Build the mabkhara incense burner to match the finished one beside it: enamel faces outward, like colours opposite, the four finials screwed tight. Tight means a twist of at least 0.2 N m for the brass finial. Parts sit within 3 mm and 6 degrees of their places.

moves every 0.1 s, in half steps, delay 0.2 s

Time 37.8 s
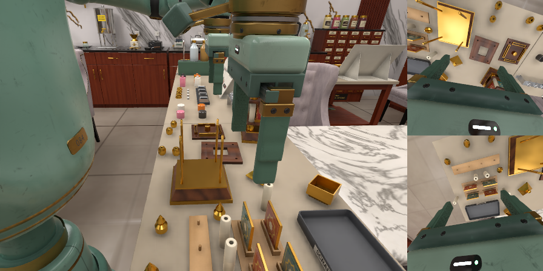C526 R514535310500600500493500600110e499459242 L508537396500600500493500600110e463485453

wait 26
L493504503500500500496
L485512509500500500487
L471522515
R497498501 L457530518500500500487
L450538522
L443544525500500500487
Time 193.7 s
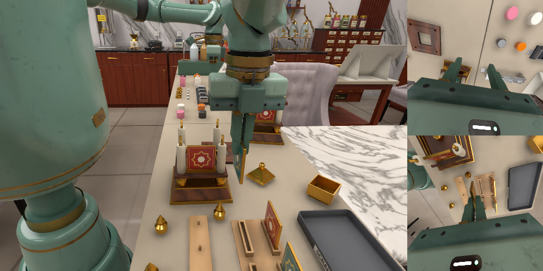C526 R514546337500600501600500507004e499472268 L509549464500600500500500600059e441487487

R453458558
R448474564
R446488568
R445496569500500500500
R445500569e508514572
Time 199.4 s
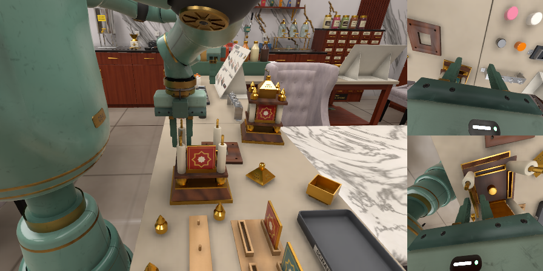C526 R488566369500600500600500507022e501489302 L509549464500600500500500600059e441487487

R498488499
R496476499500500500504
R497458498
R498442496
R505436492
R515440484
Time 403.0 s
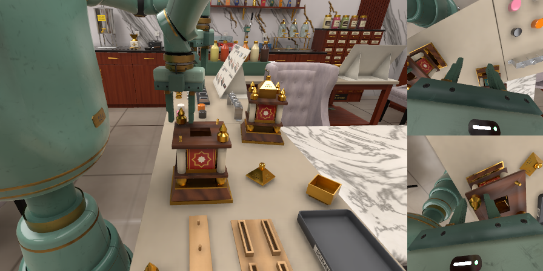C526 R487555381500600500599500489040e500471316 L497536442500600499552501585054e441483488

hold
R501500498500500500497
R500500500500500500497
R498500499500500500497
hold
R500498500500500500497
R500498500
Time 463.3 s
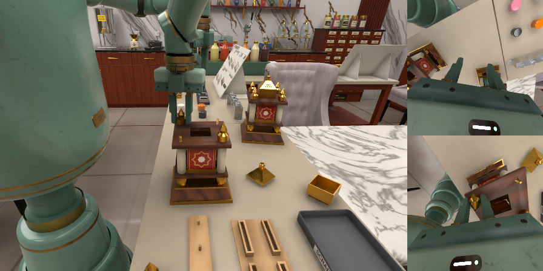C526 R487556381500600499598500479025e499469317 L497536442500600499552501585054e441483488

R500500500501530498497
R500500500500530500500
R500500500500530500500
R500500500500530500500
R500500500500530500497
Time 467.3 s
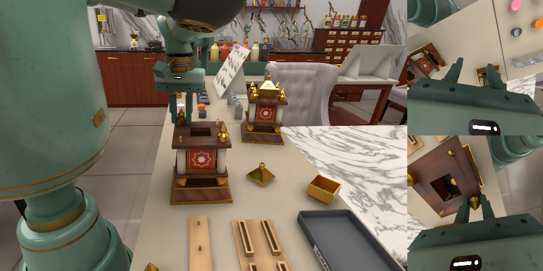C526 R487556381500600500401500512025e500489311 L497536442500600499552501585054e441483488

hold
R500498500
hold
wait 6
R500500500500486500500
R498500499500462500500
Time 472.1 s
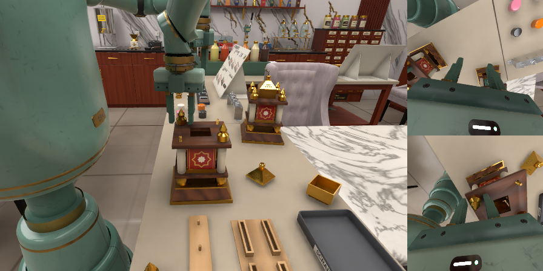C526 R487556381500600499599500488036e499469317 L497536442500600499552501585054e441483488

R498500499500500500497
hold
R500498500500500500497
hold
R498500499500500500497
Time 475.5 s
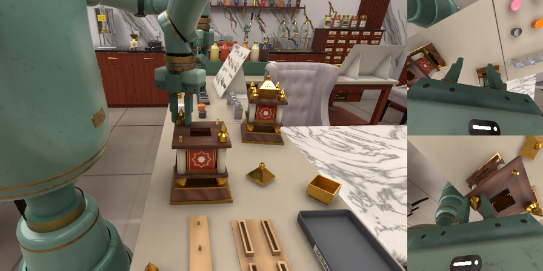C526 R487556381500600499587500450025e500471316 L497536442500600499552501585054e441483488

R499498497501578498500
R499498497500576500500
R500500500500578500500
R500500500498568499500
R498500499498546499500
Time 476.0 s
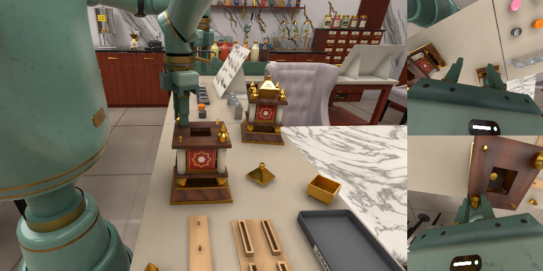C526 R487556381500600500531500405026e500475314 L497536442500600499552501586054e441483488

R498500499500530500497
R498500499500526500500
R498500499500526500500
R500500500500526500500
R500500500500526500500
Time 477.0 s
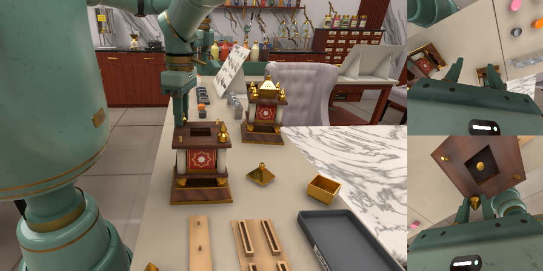C526 R487556380500600500472500404026e501478313 L497536442500600499552501585054e441483488

hold
hold
R500500500500500500515
hold
hold
hold
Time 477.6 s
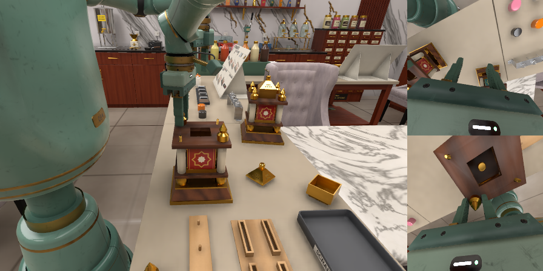C526 R488556380500600500479500402040e501478313 L497536442500600499552501585054e441483488

R498498499
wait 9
R500500500500486500500
R498500499500462500500
R498498499500446500500
R500498500500440500500
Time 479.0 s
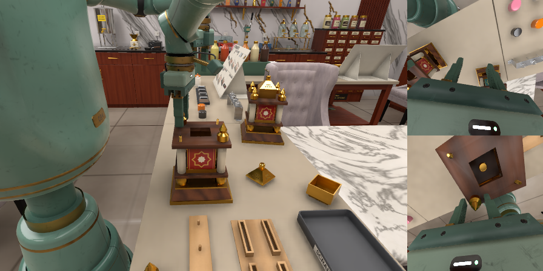C526 R487556380500600500493500400040e500477314 L497536442500600499552501585054e441483488

R500500500500440500500
R498500499500440500500
R497498501500454500500
R498498499500480500500
hold
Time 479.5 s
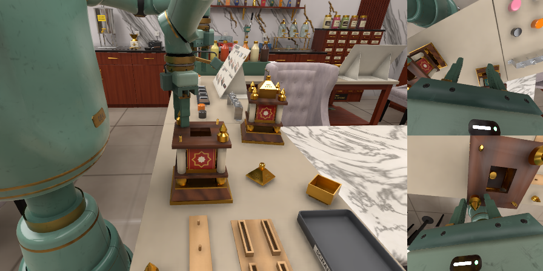C526 R487556381500600499546500411040e500473315 L497536442500600499552501585054e441483488

hold
hold
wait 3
R500500500500500500492
hold
R497500501500500500492
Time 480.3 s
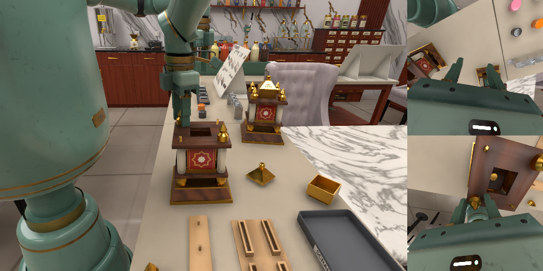C526 R487556381500600499547500412033e500473315 L497536442500600499552501585054e441483488

hold
R498500499500500500492
hold
hold
hold
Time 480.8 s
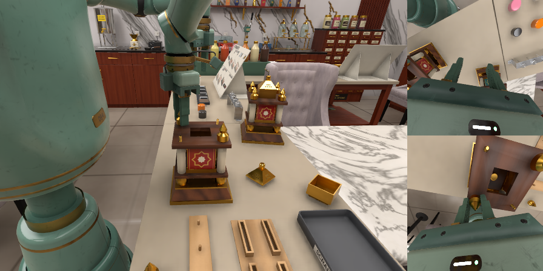C526 R487556381500600499547500412025e500473315 L497536442500600499552501585054e441483488

hold
hold
hold
hold
R500498500
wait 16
R500498500500504500500
R498498499500512500500
R498498499500520500500
R498498499500522500500
R498498499500522500500
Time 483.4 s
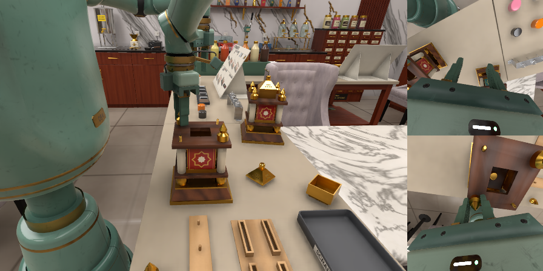C526 R487556381500600500540500408025e500474315 L497536442500600499552501585054e441483488

R498498499500522500500
R498498499500520500500
R500498500500514500500
R500498500500508500500
R500498500500508500500
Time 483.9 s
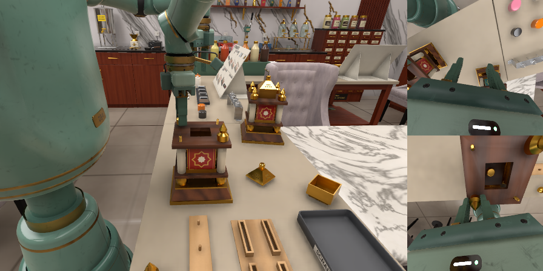C526 R487556381500600500523500403025e500475314 L497536442500600499552501585054e441483488

R500498500500508500500
R498498499500508500500
R498498499500508500500
R498498499500508500500
R498498499500508500500
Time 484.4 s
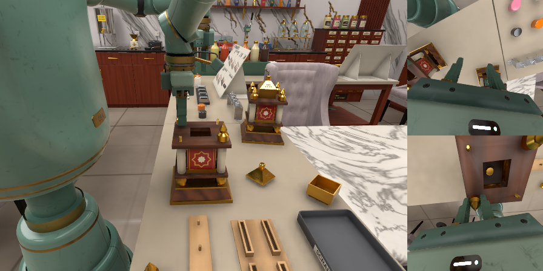C526 R487556381499600500517500401025e500475314 L497536442500600499552501585054e441483488

R498500499500498500500
hold
hold
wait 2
R498500499500500500515
hold
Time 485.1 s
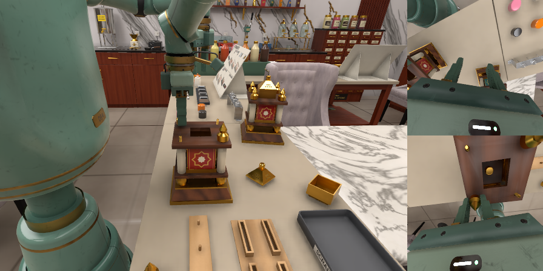C526 R487556381499600500516500401025e500475314 L497536442500600499552501585054e441483488

hold
R500498500
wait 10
R500500500500488500500
R498500499500466500500
R498500499500450500500
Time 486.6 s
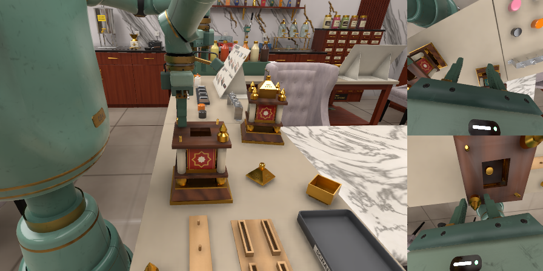C526 R487556381499600500517500402040e500475314 L497536442500600499552501585054e441483488

R500498500500458500500
R500498500500480500500
hold
hold
hold
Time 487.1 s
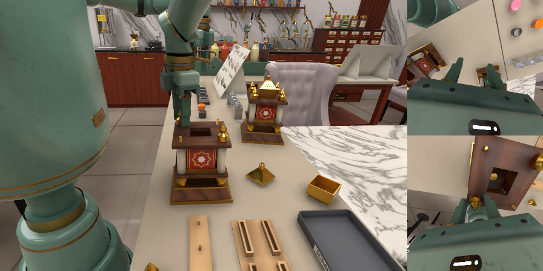C526 R487556381499600499546500411040e500473315 L497536442500600499552501585054e441483488

hold
hold
hold
R498500499500500500460
hold
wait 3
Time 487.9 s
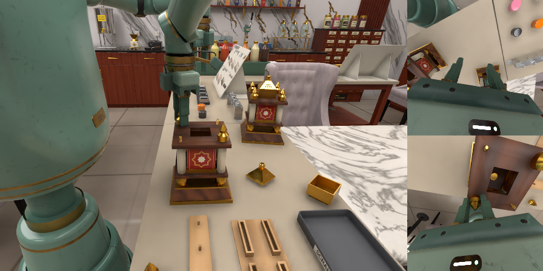C526 R487556381499600499546500411025e500473315 L497536442500600499552501585054e441483488

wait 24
R500498500500506500500
R500498500500514500500
R500498500500520500500
R500498500500520500500
R500498500500514500500
R500498500500508500500
R500498500500508500500
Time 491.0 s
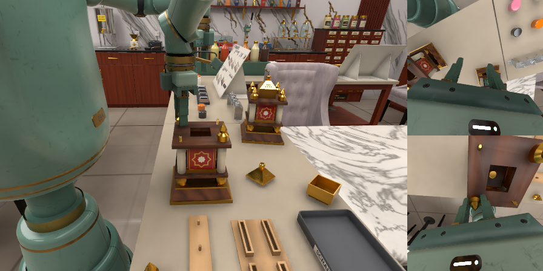C526 R487556381499600499534500406025e500474315 L497536442500600499552501585054e441483488

R500498500500508500500
R500498500500508500500
R500498500500510500500
R500498500500510500500
R500498500500508500500
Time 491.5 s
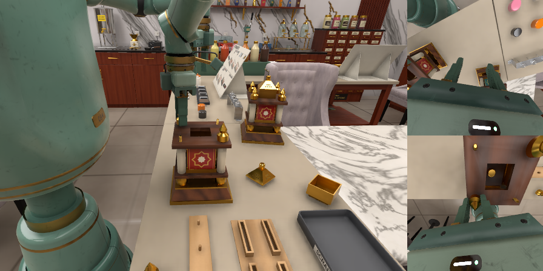C526 R487556381499600500528500404025e500475315 L497536442500600499552501585054e441483488

R500498500500508500500
R500498500500508500500
R500498500500508500500
R500498500500508500500
R500498500500508500500
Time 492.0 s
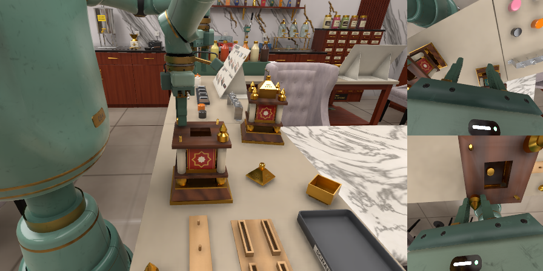C526 R487556381499600500522500402025e500475314 L497536442500600499552501585054e441483488

R500498500500510500500
R500498500500510500500
R500498500500508500500
R500498500500508500500
R498498499500508500500
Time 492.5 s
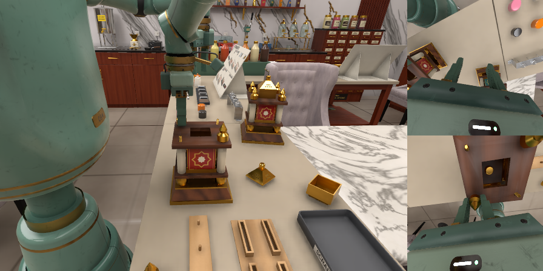C526 R487556381499600500515500401025e500475314 L497536442500600499552501585054e441483488

R498498499500508500500
R498498499500510500500
R500498500500510500500
R500498500500508500500
R500498500500508500500
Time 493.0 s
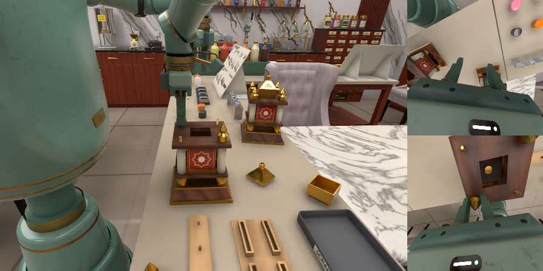C526 R487556381499600500508500400025e500476314 L497536442500600499552501585054e441483488

R500498500500508500500
R498498499500508500500
R498498499500510500500
R498498499500510500500
R500498500500508500500
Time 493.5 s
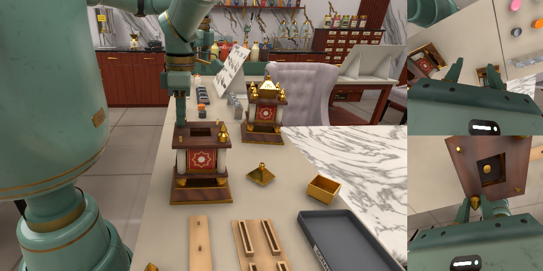C526 R487556381499600500501500400025e500476314 L497536442500600499552501585054e441483488

R500498500500508500500
R500498500500510500500
R498498499500508500500
R498498499500508500500
R498498499500510500500
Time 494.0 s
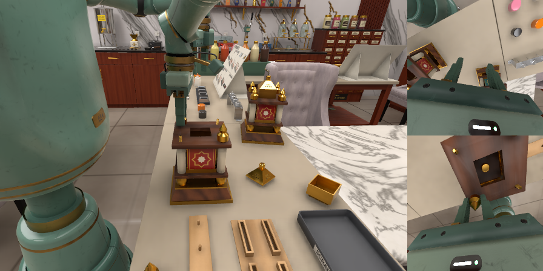C526 R487556381499600500494500400025e500477314 L497536442500600499552501585054e441483488

R498498499500510500500
R500498500500508500500
R500498500500512500500
R500498500500518500500
R498498499500522500500
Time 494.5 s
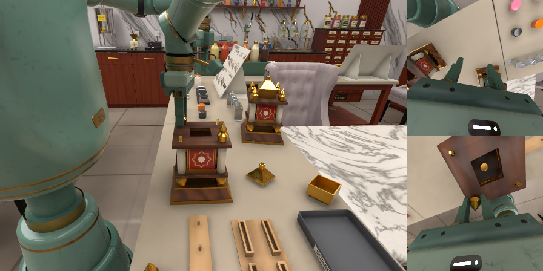C526 R487556380499600500487500401025e501477313 L497536442500600499552501585054e441483488

R498498499501522498500
R498498499498522499500
R498498499500522500500
R500500500500522500500
R500500500500524500500
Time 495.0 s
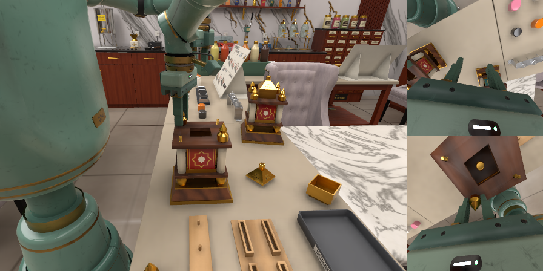C526 R487556380500600500469500405025e501478313 L497536442500600499552501585054e441483488

R500500500500524500500
R498498499500518500500
hold
R500500500500498500500
R500500500500496500500
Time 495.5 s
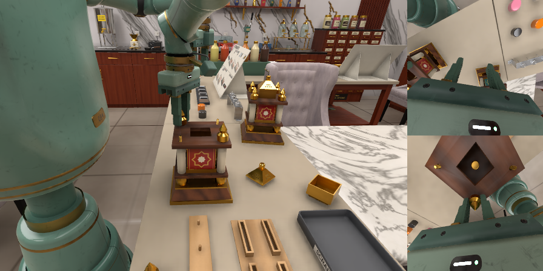C526 R487556380500600500453500412025e501480313 L497536442500600499552501585054e441483488

hold
hold
hold
R500500500500498500515
hold
hold
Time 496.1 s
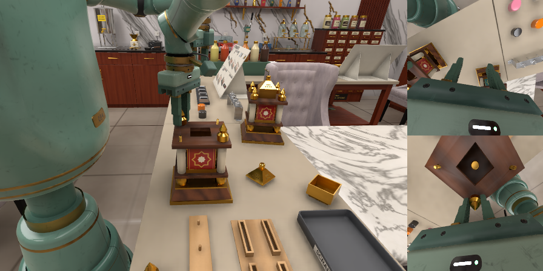C526 R487556380500600500454500411041e501480313 L497536442500600499552501585054e441483488

R498498499
hold
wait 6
R500492500
R500480500500500500505
R498464499
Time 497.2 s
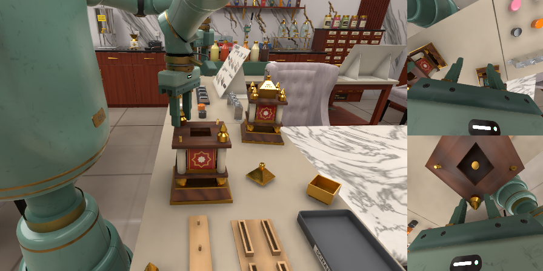C526 R487555381499600500454500411040e501479313 L497536442500600499552501585054e441483488

R498452496
R497448491500494500500
R496452481500488500500
R495472463500478500500
R496490447500470500503
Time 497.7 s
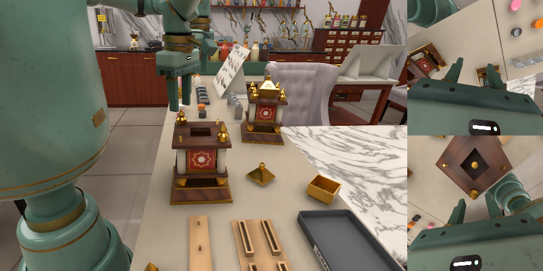C526 R487543378500600500458500409045e501471309 L497536442500600499552501585054e441483488

R500498442500466500500
R500500445500466500496
R499502447498466499500
R497502446497466501500
R497500446499466502500
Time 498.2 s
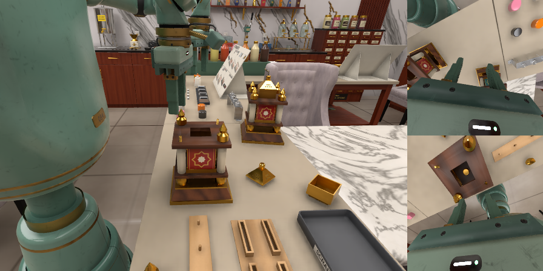C526 R487542364500600501488501401044e503467296 L497536442500600499552501585054e441483488

R496500445500468500500
R495500442500466500500
R495502442500466500500
R497502443498466499500
R497502443498466499500
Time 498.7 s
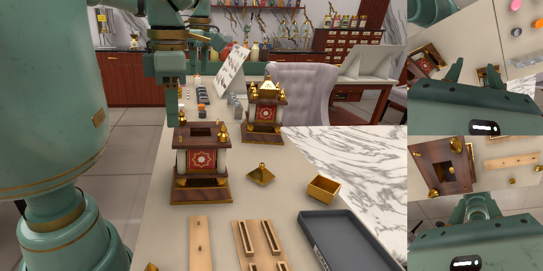C526 R486542348500600501521501402044e501463281 L497536442500600499552501585054e441483488

R495510446500466500500
R491522448500466500500
R485534447499466502500
R483542446499466502500
R487548446498468499500
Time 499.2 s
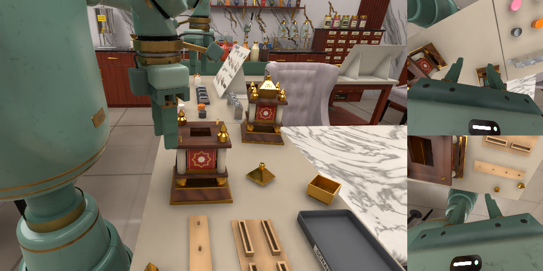C526 R484547333500600501552501415044e498463268 L497536442500600499552501585054e441483488

R489550447498468499500
R490552446500466500500
R495550446500466500500
R493548448500466500500e479534455
R494548451500468500500e473550446
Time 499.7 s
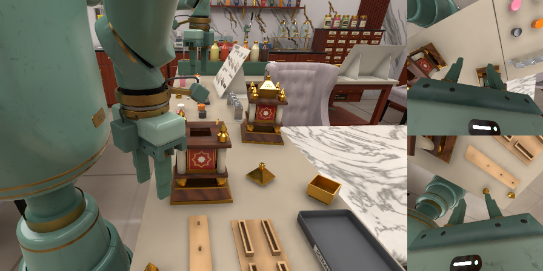C526 R481562318500600500577500436044e495468258 L497536442500600499552501585054e441483488

R494556455500472500500e470556451
R494564462499478497500e470560461
R495572478499488497500e479564481
R497576491
R501562498500500500500
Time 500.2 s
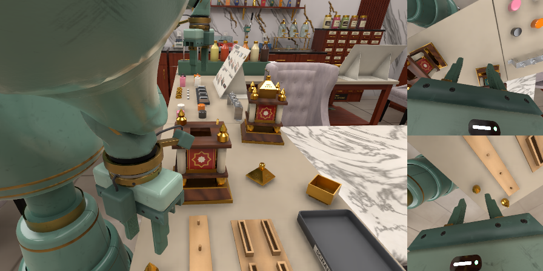C526 R479579307500600500590500456044e487484247 L497536442500600499552501585054e441483488

R502548501
R502530501
R500516500
hold
hold
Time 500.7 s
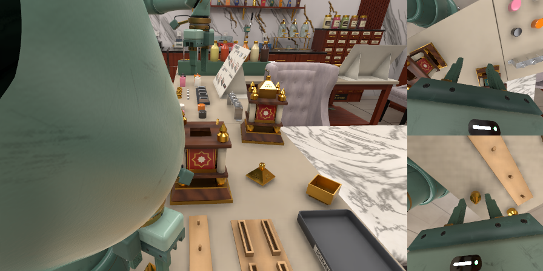C526 R480591307500600500590500456044e487492250 L497536442500600499552501585054e441483488

hold
R501506498
R501512498
R501514498
R502514501
R502510501
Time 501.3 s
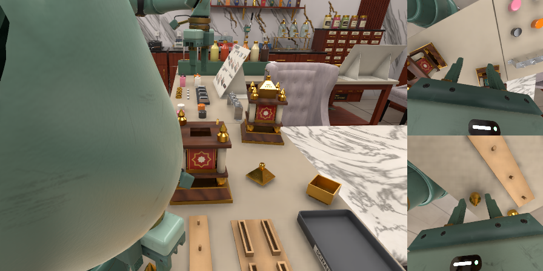C526 R480593307500600500590500456044e487494250 L497536442500600499552501585054e441483488

R500506500
R498504499
hold
hold
hold
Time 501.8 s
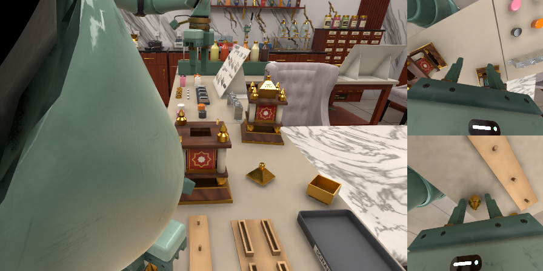C526 R480595307500600500590500456044e487495250 L497536442500600499552501585054e441483488

R500498500500500500475
hold
hold
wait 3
R500490500
R500476500
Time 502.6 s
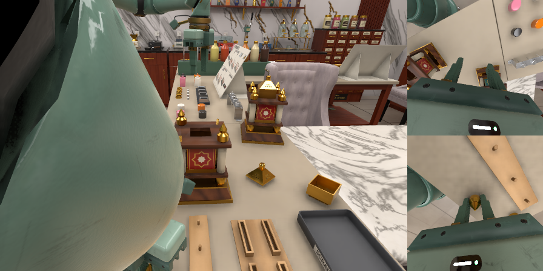C526 R480595307500600500590500456025e487495250 L497536442500600499552501585054e441483488

R501458498
R501440498
R500426500e503450485
R499420504500498500500
R504430512499488502500
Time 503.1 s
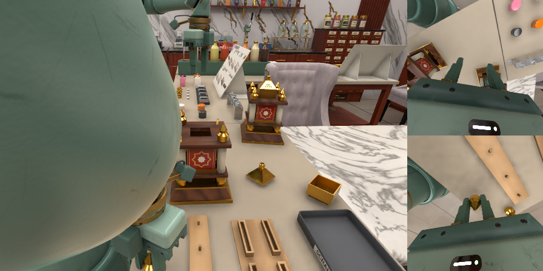C526 R481584307500600501590500456025e487486247 L497536442500600499552501585054e441483488

R509442523499478502500
R512452532500472500500
R516456537500468500500
R517456540500466500500
R515458539500466500500
